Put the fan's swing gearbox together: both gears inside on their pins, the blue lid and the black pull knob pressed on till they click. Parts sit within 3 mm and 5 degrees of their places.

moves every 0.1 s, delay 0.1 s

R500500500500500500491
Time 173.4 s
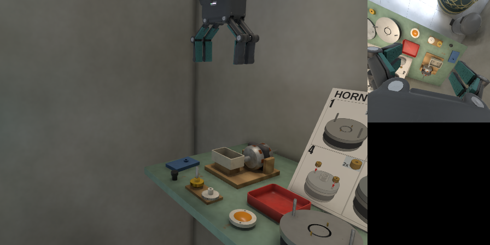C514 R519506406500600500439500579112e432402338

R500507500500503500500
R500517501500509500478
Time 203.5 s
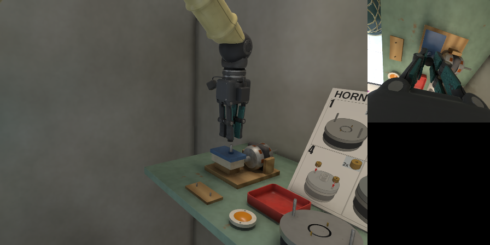C514 R533556442499600500585501553018e460427378

hold
hold
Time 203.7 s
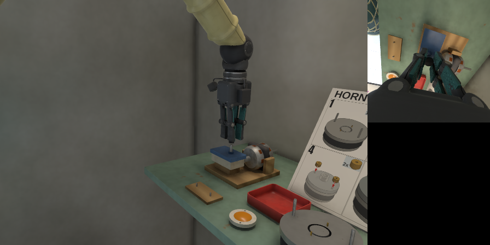C514 R533557442500600500585500553018e460427378

hold
R500503501
R500505501
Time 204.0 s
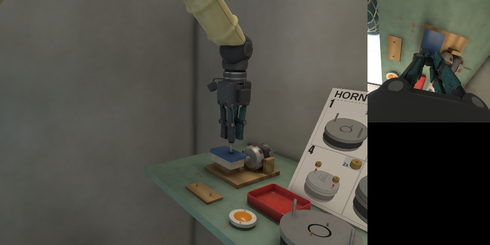C514 R533557442500600500585500553018e460427378

R500506500
R500506500
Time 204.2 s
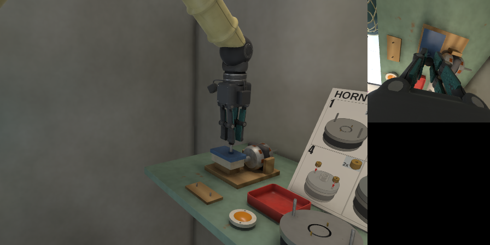C514 R533558442500600500585500553018e461428379

R499506500
R499507500
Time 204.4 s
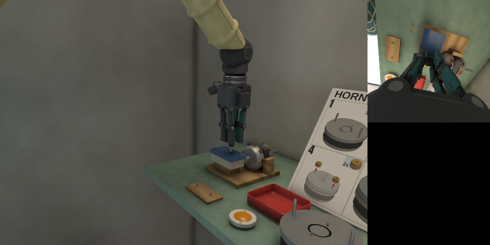C514 R533560442500600500585500553018e461428379

R500506500
R500505500
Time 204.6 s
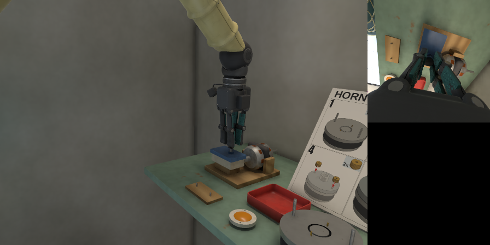C514 R533561442500600500585500553018e462429380

R500504500
hold
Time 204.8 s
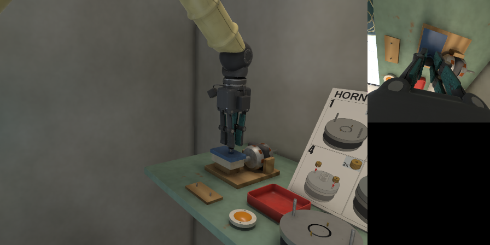C514 R533561442500600500585500553018e462429380

hold
R500501500
R500501500499500500518
hold
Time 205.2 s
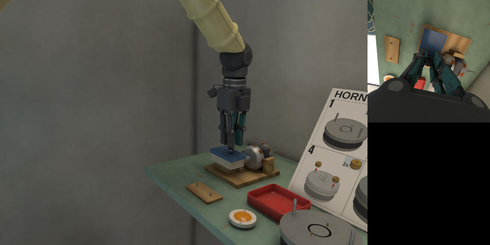C514 R533561442500600500585500553018e462429380

hold
hold
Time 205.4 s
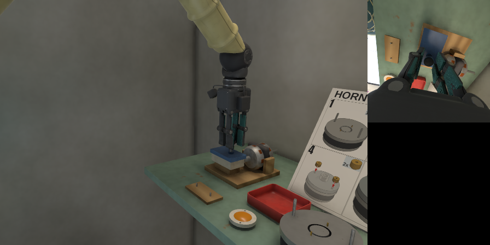C514 R533562442500600500585501553036e462430380

hold
hold
R500496500
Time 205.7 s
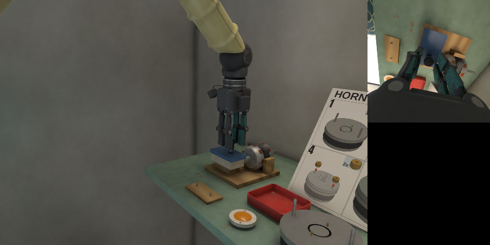C514 R533562442500600500585500553036e462429380

R500491500
R499485500
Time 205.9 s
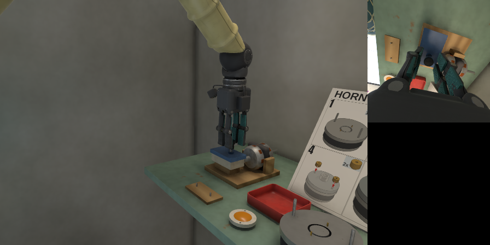C514 R533561442500600499585500553036e461429380

R498481499500500500511
R494477497
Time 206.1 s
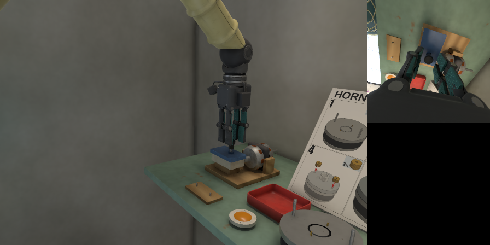C514 R533558442500600500585500553036e460428379

R489474495500500500518
R487473494
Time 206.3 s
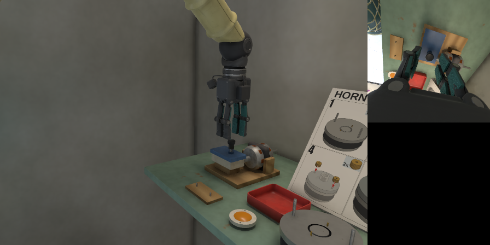C514 R532553441500600500585500553047e458426378

R489475495500500500504
R492482495
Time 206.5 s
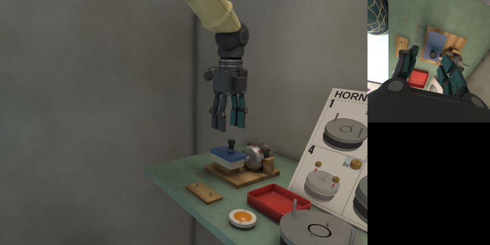C514 R529547440500600500585500553056e454422375

R494489496
hold
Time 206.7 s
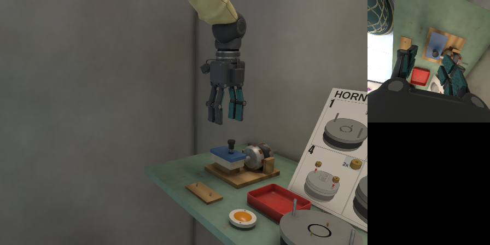C514 R527543439500600500585500553060e451420373

hold
R500500500
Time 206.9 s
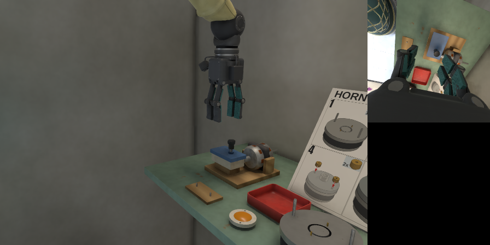C514 R527542438500600500585500553060e450419372

hold
hold
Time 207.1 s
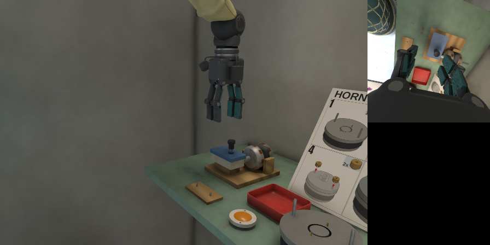C514 R527542438500600500585500553060e450419373

hold
hold
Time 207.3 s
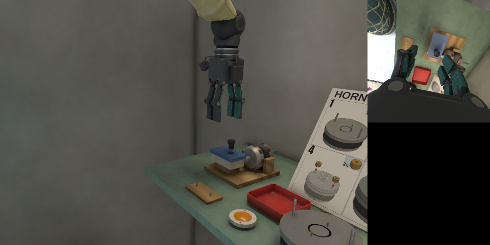C514 R527542438500600500585500553060e450419372

hold
hold
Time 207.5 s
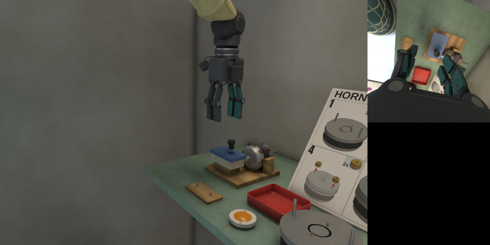C514 R527542438500600500585500553060e450419372

hold
hold
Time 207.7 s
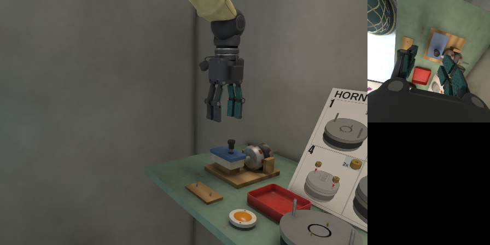C514 R527542438500600500585500553060e450419372

hold
hold
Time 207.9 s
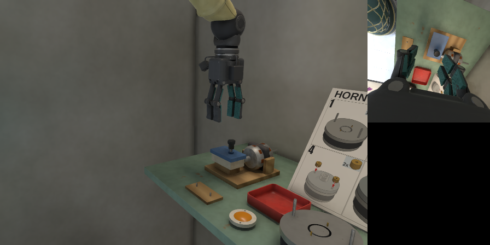C514 R527542438500600500585500553060e450419372

done
